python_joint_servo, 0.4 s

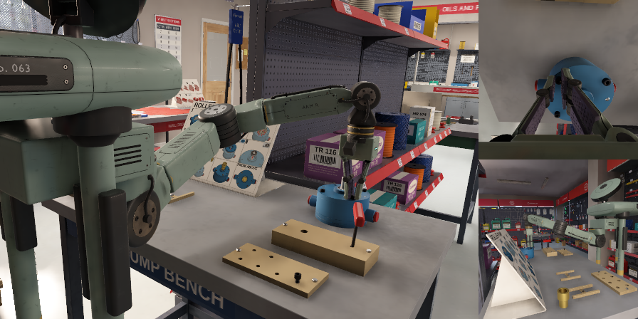R joints -14 109 82 74 -106 -103 -65, 755 -247 99, 1 0 -100, -3 100 0, 10. Torso joints 593. Base. Camera -161 -561 399, 78 58 -24, 61 -79 3
arm.servo_j([-0.245, 1.906, 1.427, 1.283, -1.853, -1.790, -1.127])
arm.gripper.move(0.010)
torso.move(0.593)
base.move(0.000, 0.000, 0.000)

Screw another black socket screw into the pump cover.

arm.servo_j([-0.237, 1.852, 1.361, 1.288, -1.789, -1.841, -0.306])
arm.gripper.move(0.000)
torso.move(0.594)
